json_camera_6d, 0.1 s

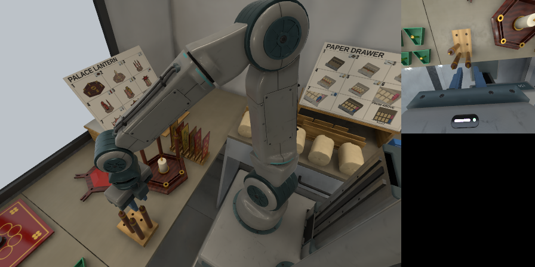R -177 196 531, -1 72 70, 49 -60 63, 26. Base. Camera 1525, 1 -72 -70
{"arm": {"position": [-0.177, 0.196, 0.531], "rotation": [-0.870, -0.352, 0.344, 0.492, -0.602, 0.629], "gripper": 0.026}, "base": [0.000, 0.000, 0.000]}

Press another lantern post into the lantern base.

{"arm": {"position": [-0.178, 0.209, 0.544], "rotation": [-0.871, -0.351, 0.345, 0.492, -0.602, 0.629], "gripper": 0.026}, "base": [0.000, 0.000, 0.000]}
